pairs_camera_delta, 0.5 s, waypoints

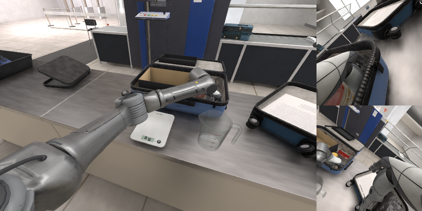R 443 -141 340, 0 78 63, 32 -59 74, 104, tips 9 -10 133, 25 112 135, 7 113 135, -11 113 131. L 295 20 771, 1 81 59, -92 24 -31, 68, tips 12 -9 134, 25 -93 135, 7 -93 135, -11 -94 131. Camera 534, 0 -78 -63

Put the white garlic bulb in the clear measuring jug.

R: position x=+0 y=+0 z=+0 rotation rx=+0.0 ry=+0.0 rz=+0.0 | L: position x=-1 y=+3 z=+1 rotation rx=-0.5 ry=-0.1 rz=+0.2 grip=-14 thumb thumb_x=+1 thumb_y=-7 thumb_z=+0 index index_x=+0 index_y=+9 index_z=+0 middle middle_x=+0 middle_y=+9 middle_z=+0 ring ring_x=+0 ring_y=+5 ring_z=+1
